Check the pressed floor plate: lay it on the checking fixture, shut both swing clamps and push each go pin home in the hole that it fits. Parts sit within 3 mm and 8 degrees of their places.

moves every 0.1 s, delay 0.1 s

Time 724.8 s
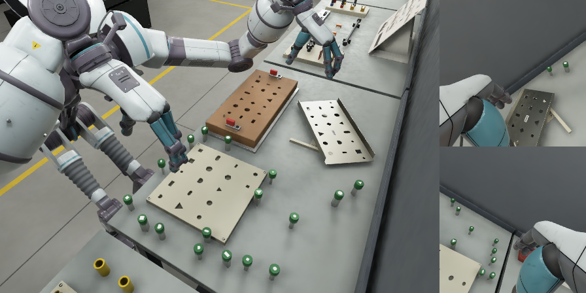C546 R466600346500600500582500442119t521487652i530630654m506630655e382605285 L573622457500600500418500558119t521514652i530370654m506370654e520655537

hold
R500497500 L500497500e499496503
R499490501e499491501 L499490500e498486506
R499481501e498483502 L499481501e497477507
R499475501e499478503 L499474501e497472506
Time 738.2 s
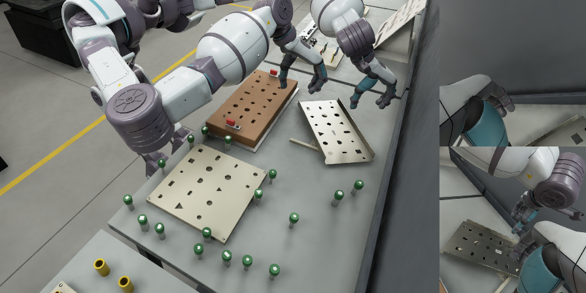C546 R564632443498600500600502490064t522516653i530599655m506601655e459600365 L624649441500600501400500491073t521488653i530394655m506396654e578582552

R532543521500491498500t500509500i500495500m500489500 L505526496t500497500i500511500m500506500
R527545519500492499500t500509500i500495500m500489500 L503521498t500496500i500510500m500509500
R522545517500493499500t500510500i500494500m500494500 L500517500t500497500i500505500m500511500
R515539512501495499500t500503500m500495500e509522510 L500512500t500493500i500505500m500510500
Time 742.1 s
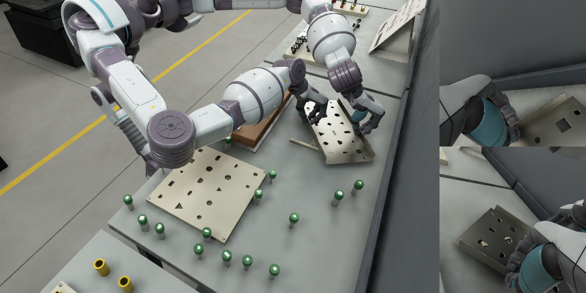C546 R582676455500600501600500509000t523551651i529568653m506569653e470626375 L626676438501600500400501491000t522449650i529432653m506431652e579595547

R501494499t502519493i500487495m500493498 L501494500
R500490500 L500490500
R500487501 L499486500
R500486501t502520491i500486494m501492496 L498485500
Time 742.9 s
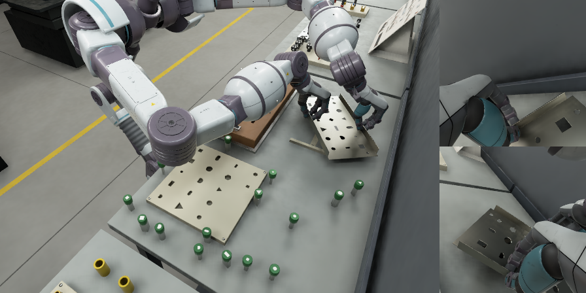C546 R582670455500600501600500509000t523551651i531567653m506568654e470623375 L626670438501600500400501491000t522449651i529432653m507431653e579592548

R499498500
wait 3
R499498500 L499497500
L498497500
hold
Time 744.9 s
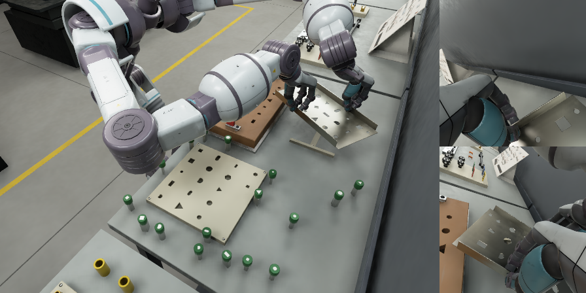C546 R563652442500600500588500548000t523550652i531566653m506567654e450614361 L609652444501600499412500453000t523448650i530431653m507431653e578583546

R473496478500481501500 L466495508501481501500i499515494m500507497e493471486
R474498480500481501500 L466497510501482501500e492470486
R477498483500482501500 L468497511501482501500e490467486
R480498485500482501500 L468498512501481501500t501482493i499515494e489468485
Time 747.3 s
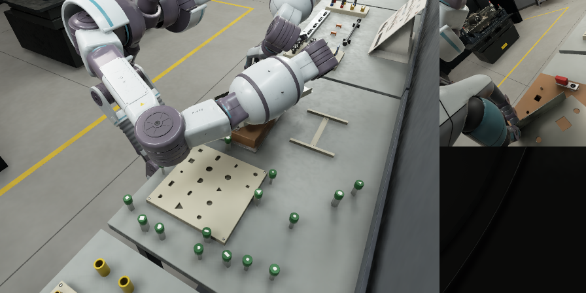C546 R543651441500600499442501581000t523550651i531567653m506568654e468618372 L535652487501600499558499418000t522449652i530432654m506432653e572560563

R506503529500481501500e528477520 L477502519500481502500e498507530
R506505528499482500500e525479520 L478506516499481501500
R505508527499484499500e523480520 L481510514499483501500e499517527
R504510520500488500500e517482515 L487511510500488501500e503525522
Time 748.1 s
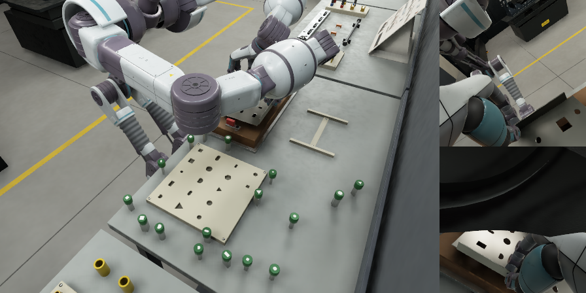C546 R548659460500600498414501551000t523550651i531567653m506567654e485606385 L522659499500600499586499448000t522449652i530432654m506432653e573572582

L499499500
hold
hold
R500500501500500501500 L501499501500501502500
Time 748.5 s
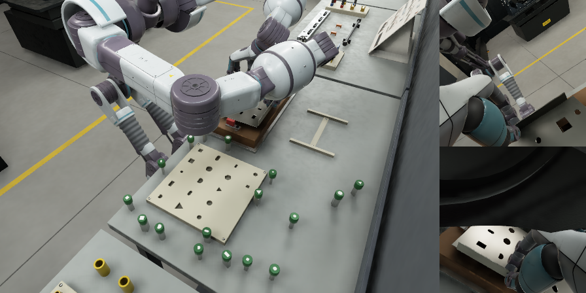C546 R547660460500600499414501551000t523550652i531567653m506568654e485606386 L522660499500600499586499449000t522449652i530432654m506432653e573572582

R500503502500501502500 L501499502500501503500
R500504502500501502500 L501501502
R499502501 L500503502
R499502500 L499504501
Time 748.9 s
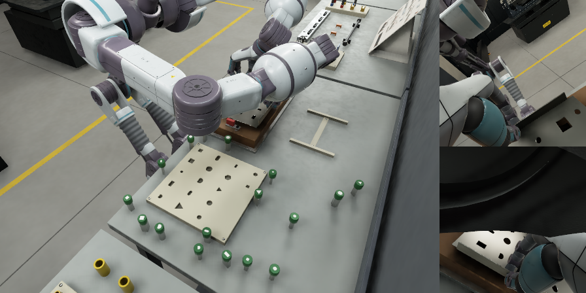C546 R548661460498600499414499552000t523550652i531567653m506568654e486608386 L522661499497600499586502448000t522449652i530432654m506432653e573573583

R499503499 L499503500
R499504499 L500503500
R499505500 L500503500
R499504501 L499504500
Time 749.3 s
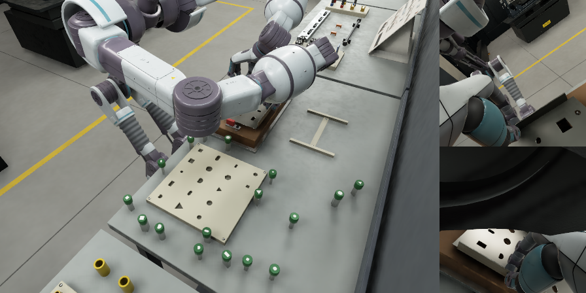C546 R547663460497600499414499552000t523551652i531567653m506568654e486609386 L522663500498600499586502448000t522449652i530432654m506432653e573575582

R499503501 L498504501
R498503501 L499503501
R498502501 L499502501
Rt501520492i499489496 Lt502482492i499511495
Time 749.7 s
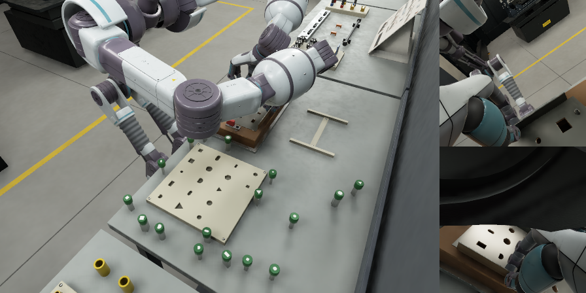C546 R548665460497600499414498552000t523552652i531564652m506566653e486610387 L522665499497600499586502448000t522447651i530435653m506433652e574575582

hold
Lm500503500
Rt502520491 Li500510496
R499505501t501516494i499493497m500496499 L499504500t502486495i500508497m500503499
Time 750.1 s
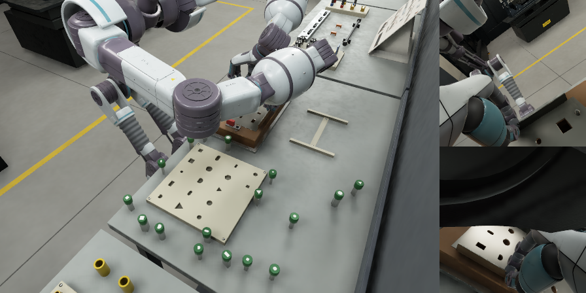C546 R547664460498600499414499552000t523552652i531563653m506565652e486610386 L522665500498600499586502448000t522447651i529435652m506434652e574575582

R499504501t500506498i499497499m500498500 Lt501495498i500503499m500501499
Rt500501500i500500499m500500499 Lt500499500i500501500m500500499
R500504500t500501499i500500499m500500499 Lt500499500i500500499m500500499
Rt500501499i501501500m500501499 Lt500499499i500500499m500500499
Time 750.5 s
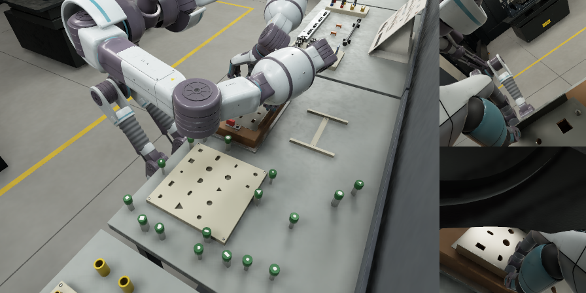C546 R547665460498600499414499552000t522548653i530565653m506565652e486610386 L522665500498600499586502448000t522451652i529433653m506433652e574576582

R501502500m500501500 Li500500499m500499499
R501499500t500500499i500502500m500503500 L500499500t500500499i500498500m500497500
R501493500t500495500i500508501m500508501e501493500 L499493501t500507500i500492501m500491501
R500486500500501500500t499489500i500515501m500511501e499489498 L500485502500499500500t500512500i500487501m500488502
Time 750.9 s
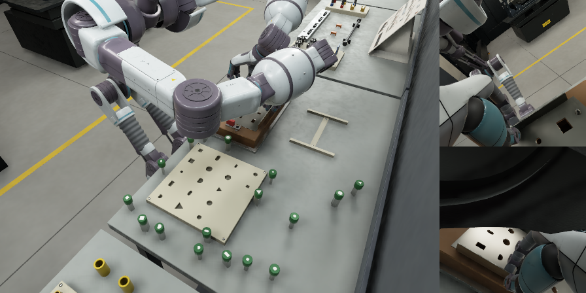C546 R547664460497600499414498552001t522547652i531567653m506568652e486610387 L522665499498600499586502448001t521452652i529431653m506431652e574576582

R494479497501509501500t499488500i499514501m500511501e490492489 L505479505500491501500t500514501i500489501m500491502
R488477493502519502500t499493501i499507501e479494478 L512478507501481503500t500508501i500494501
R482484489503526503500m500503501e468498469 L518484509502474505500
R478492487505530504500e455506462 L523490511502469505500m500499501
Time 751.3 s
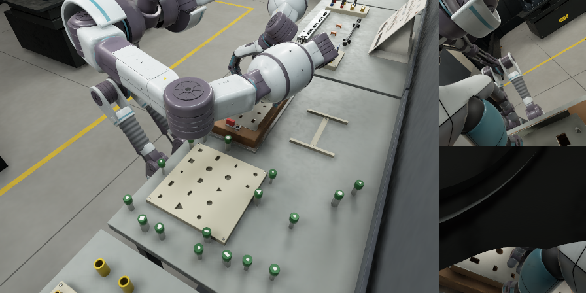C546 R544656459496600501426497567025t521535653i530581654m506580654e482607382 L525656502495600499594505466025t521465652i529419654m506420654e571574591

R473496484506535503500e443510457 L526494512501465506500t500499501
R470496482507539503500t500499500i500501500m500501500e431509454 L527494514500462506500t500501500i501498500m500497500e474531564
R468496482508540502500t500498500i500502500m500502500e421508456 L527494518499460506500
R469496482508540501500t500499500i500501500m500501500e417506462 L527495520498460506500t500502500
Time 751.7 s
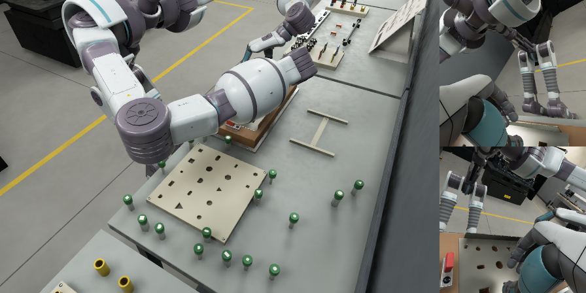C546 R533654452495599511471488595025t521535653i530581655m506581654e459608365 L536653507487599496597513519027t521465653i530418654m506418654e562583615

R471496483507537500500t500496500i500503500m500504500e418503469 L525496519498463506500t500505500i500496500m500496500
R473497483507535499500t500499500i500501500m500501500e421499477 L524498518497466505500t500503500i500498500m500498500
R475498484507533498500t500496500i500504500m500504500e422498483 L522499516496468504500t500505500i500495500m500495500
R475499486506532497500t500493500i500506500m500506500e425495489 L520500516496469503500t500507500i500493500m500493500
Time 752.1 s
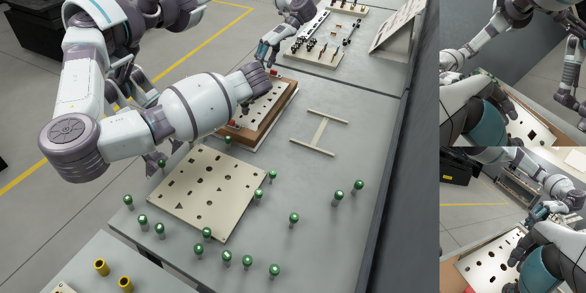C546 R521652445504598520524479595031t521533653i530583655m506584654e425609351 L547652515484597484571523566034t521469653i530415654m506415654e544596640

R475501487505531497500t500490500i500509500m500509500e428494494 L519501515496469503500t500507500i500492500m500492500
R477502488505530497500e433492498 L519503514496471502500
R482506491504523497500 L515508510497478501500
R488512495502515498500 L511513506497485500500
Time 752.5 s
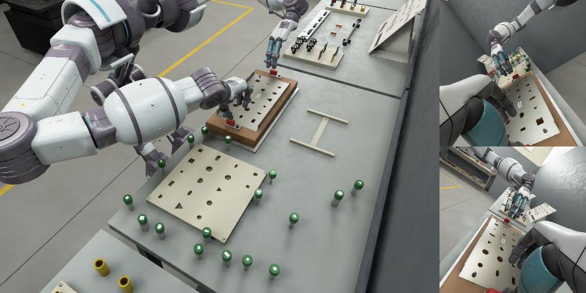C546 R512652440518596522562471573048t521524653i530592655m506592654e394606348 L555652520489596473535530589049t521476653i530407654m506407654e525608655

R496516499501507499500 L505516500498492500500
R502517504 L499516495
R505512510 L493512490
R506507514 L489506487
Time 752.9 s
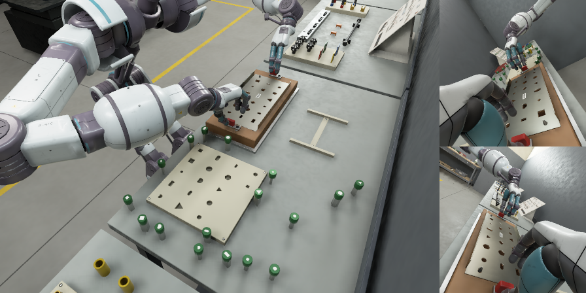C546 R511659441521595522568469567050t521523653i530593655m506593654e387607349 L557659520491595470525532591049t521476653i530407654m506407654e519610658

R506503515 L490502488
R506501513t501502500 L492500489
R507500511 L495500489
R508499510e514496499 L497501489
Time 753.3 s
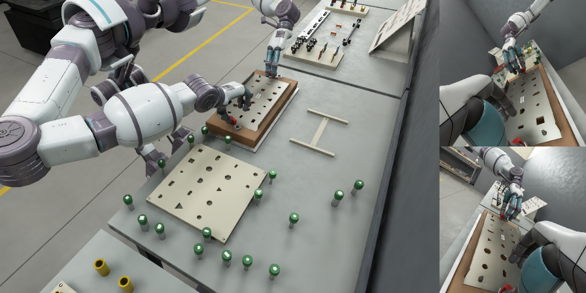C546 R513660446521595522568470567052t521521654i530593655m506593654e394608348 L553660515491595470526531591051t521479653i530407654m506407654e522608656

R509500508t501504499e515496500 L498500488t501498500
R510500506e513501500 L500499488
R511501504t500504499e511502499 L502500488t501497500
R512500501 L503500488
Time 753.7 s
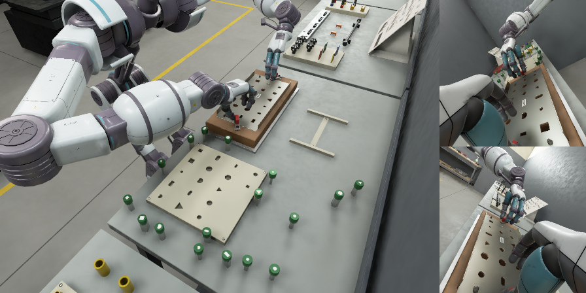C546 R517660450521595522568470567050t522522653i530593655m506593654e400608348 L552659510492595470526531591052t522479653i530407654m506407654e527606654

R512500500 L505500489t500496500
R511500500t499503500 L506500490
R508500500 L504500494t498497500
R503499500
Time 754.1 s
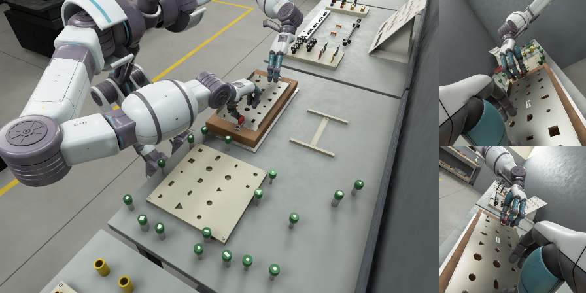C546 R522660450521595522568470567049t523523653i530593655m506593654e405608349 L554660505491595470526531591050t524477653i530407654m506407654e532604650

R498497501 L498498500
R496494502t497503500 L496495501t496497500
R495486504t497501500 L495488501t496498500
R495478505t499499500 L494480501
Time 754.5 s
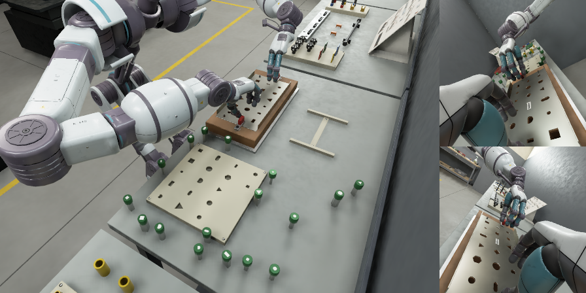C546 R521658451521595522568470567047t521525653i530593655m506593654e405607348 L553658505492595470525532591048t522475654i530407654m506407654e532604650

R495473504t500498500 L495473502t499501500
R496473502e497485499 L496472502t501502500
R498483501 L498482501
L499494500
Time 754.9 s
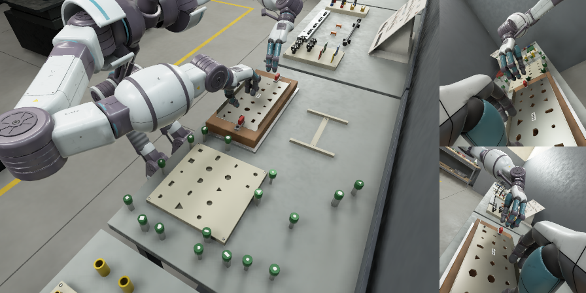C546 R519646452522595521568469567049t521524653i530593655m506593654e404602348 L551647506492595469526532591049t520476654i530407654m506407654e530604652

hold
hold
hold
hold
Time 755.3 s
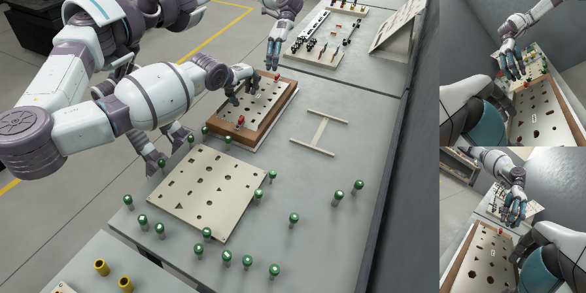C546 R519646452521595522568470567049t521524653i530593655m506593654e404602348 L551646506492595470526532591050t521477654i530407654m506407654e530604652

L501500500
hold
L501501500
hold
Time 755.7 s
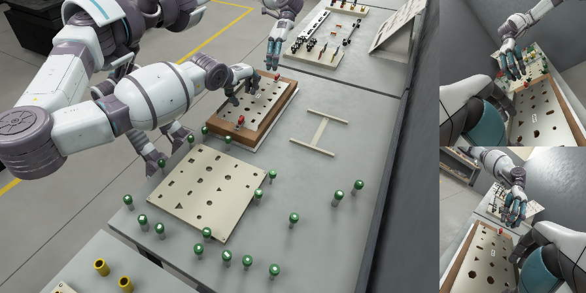C546 R519646452522595522568470567049t521524653i530593655m506593654e404602348 L551646506492595470526532591050t521477654i530407654m506407654e530604652

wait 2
Rt501498500i500502500
Rt500491502i500511502m500506501
Rt500480502i502522502m501518502
Rt500470499i503531499m502528501
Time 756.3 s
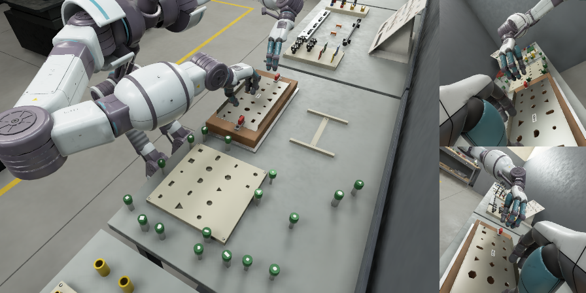C546 R519646452522595522568470567053t521521654i530596655m506594655e404602348 L551647506492595470526532591050t521477654i530407654m506407654e530604652

Rt501475498m503530499
Rt501481497i502512498m502521498
Ri501506498
Rt500496499
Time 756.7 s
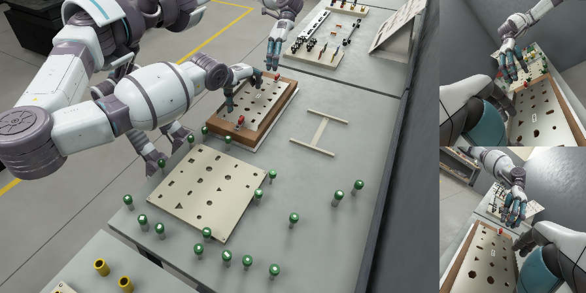C546 R519646452522595522568470567116t522490653i533626655m509627655e404602348 L551647506492595470526532591050t521477654i530407654m506407654e530604652

Ri500503499
R500499499t500501500i500501500m500499500 L501500501
R500495495 L508498510500497500500e490508506
R499491488i500496501 L516496520499494500500e480514513
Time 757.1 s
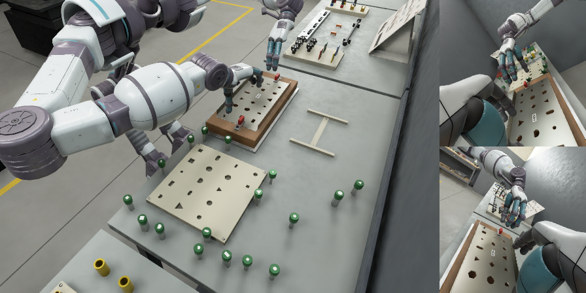C546 R519646452522595522568469567119t522486652i534630653m509630654e404602348 L552647506492595470526532591050t521477654i530407654m506407654e530604652

R499489475499501501500t500503501 L521494527498492500500e474516516
R499489461498501502500t500506501i500496501m500498500 L523494529498492500500e474515515
R500492450497500503500t500507501i500495500m500495500 L525494528498492500500e477510512
R501495443497500503500t500506500i500494500m500494500 L525494527498492500500e479505510
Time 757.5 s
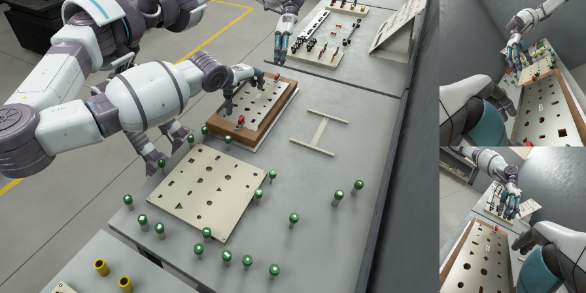C546 R519642441521596520569471567117t522490653i534626654m509629654e397600348 L560645517495594466516534593050t521477654i530407654m506407654e520610658

R500496439497501503500t499505500m500495500 L525494527499491500500e480504510
R499497438497501504500t499505500i500495500m500494500 L524493526499491500500e482507508
R498496438497500504500t499506500i500495500m500492500 L524493527498492500500e483509507
R499496437496500503500t500506500i500494500m500494500 L524493528498492500500e484507506
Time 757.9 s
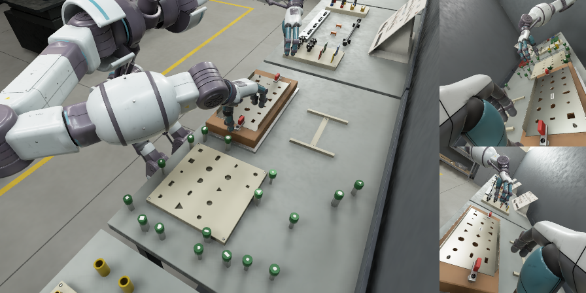C546 R518640415516597516570477568103t521497653i534619654m509622654e387600349 L571642528499593464504536593050t521477654i530407654m506407654e511613662

R500500437496501504500t500506500i500495500m500493500 L524496528499492500500e486508505
R501498436496501504500t500506500i500494500m500494500 L523494525499492500500e487506505
R501499436496500504500t500506500i500494500m500492500 L520494522499493500500e491503503
R500500437496500504500t500506500i500494500m500491500 L518495519499494500500e492504503
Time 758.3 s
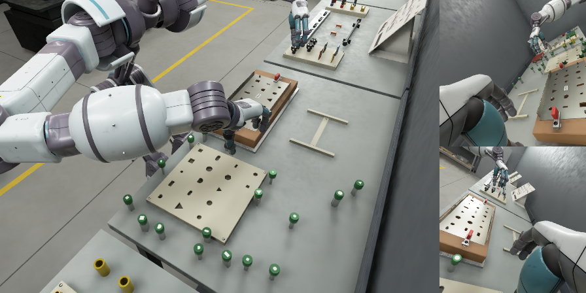C546 R517639388512599512571483568088t521504653i533612654m509613654e384600349 L582639540503592461493539592050t521477654i530407654m506407654e504616665

R500502436496501504500t500508500i500493500m500489500 L513496514499495500500
R500504435496501504500t500506500i500494500m500489500 L510497509499496499500
R501507436496501504500t500507500i500492500m500490500e513499499 L505498505
R501509437496501503500t500508500i500491500m500495500e516498499
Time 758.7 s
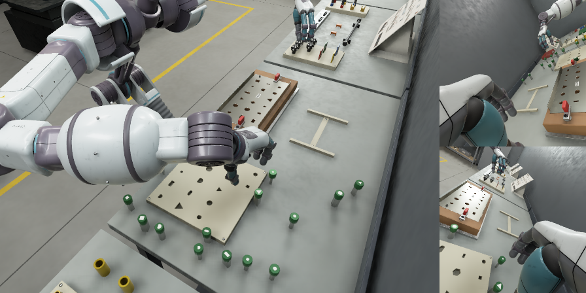C546 R517639360508599508572489568070t521513653i533604654m509601654e386600349 L588637546507591459486541590050t521477654i530407654m506407654e502617665

R500511440496501503500t500510500i500489500m500495500e517500499 L500500500
R498516443496500504500t500510500i500490500m500495500e520501499
R497522446496500504500t500510500i500495500e521502499
R496526449496501503500t500508500i500495500m500495500
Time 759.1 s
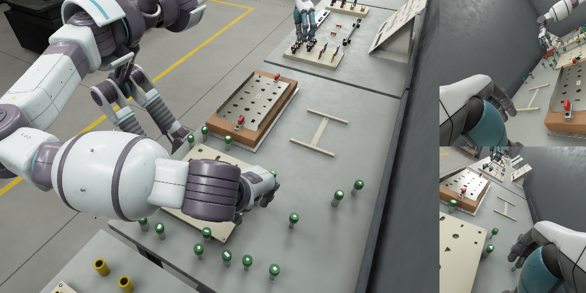C546 R516644334503600504573495568050t521523653i533592655m509594654e394601348 L588637547507591460485541590050t521477654i530407654m506407654e501617666

R497530462t500502500i500495500m500495500
R500530476497500502500t500502500m500495500
R502525489i500499500m500499500
R502518497t501508499i500498499m500497499
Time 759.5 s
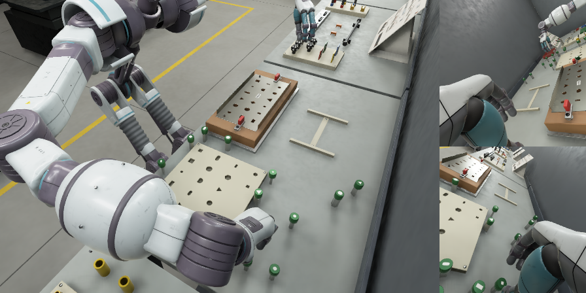C546 R515656317501600501573499568038t521529653i533586655m509587654e401604348 L588637547507591460485541590050t521477654i530407654m506407654e501618666

R501509501t500501500i501500500m500499500
Rt500502500i500498500m500498500
Rt500497501i500501501m500500501
Rt500498500
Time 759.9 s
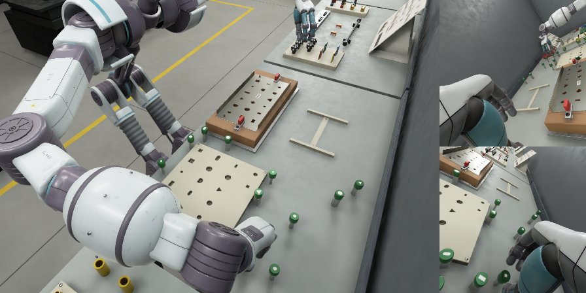C546 R515661316500600500573500568033t522532653i534585654m509586654e402606348 L588637547507591459485541590050t521477654i530407654m506407654e501618666

R501501500i500501500
hold
R501501500
R501501500
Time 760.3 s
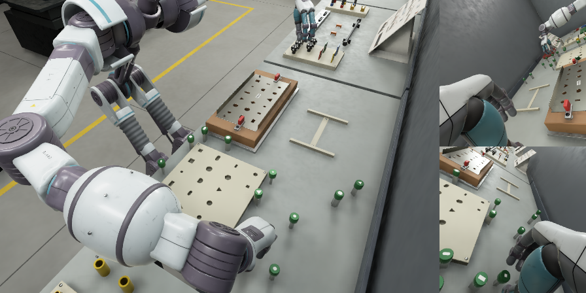C546 R515661316500600500573500568035t521530653i534586655m509586655e402606348 L588637547507591459485541590050t521477654i530407654m506407654e501618666

hold
hold
hold
R501503502
R502507504t500501500i500499500m500498500
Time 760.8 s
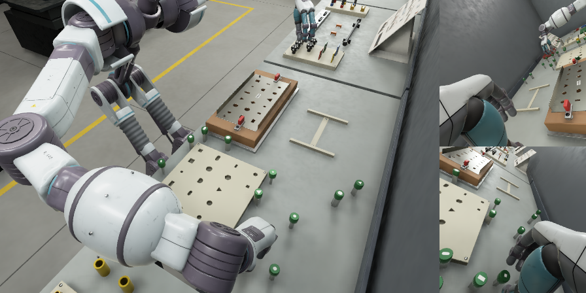C546 R515661316500600500573500568035t521530653i534586654m509586655e402606348 L588637547507591459485541590050t521477654i530407654m506407654e501618666

R501511504t500505500i500495500m500494499e499501500
R500512503e499502500
R500512502i500495500m500495500e500504500
R500511501t500503500i500495500m500496500e500503500
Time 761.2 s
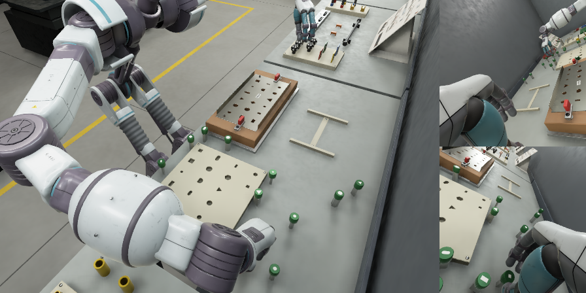C546 R516666318500600500573500568026t522534653i534581655m509580654e402607348 L588637547507591459485541590050t521477654i530407654m506407654e501618666

R499508500t500503500i500495500m500496500
R500505500t500503500i500495500m500495500
Rt500504500i500495500m500496500
R500502500t500504500i500495500m500496500
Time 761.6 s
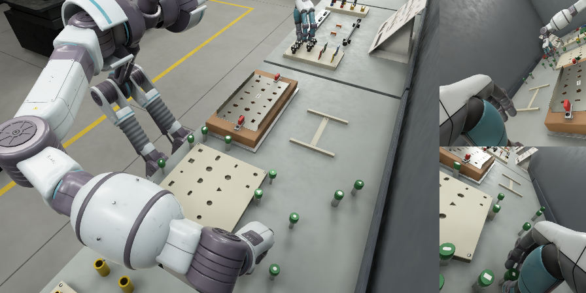C546 R516669318500600500573500568018t522537653i534576655m509575654e402608348 L588637547507591459485541590050t521477654i530407654m506407654e501618666

Rt500499500i500501500m500495500
Rt500506499i499497499m500498499
Rt501513497i499494498m500496498
Rt501514496
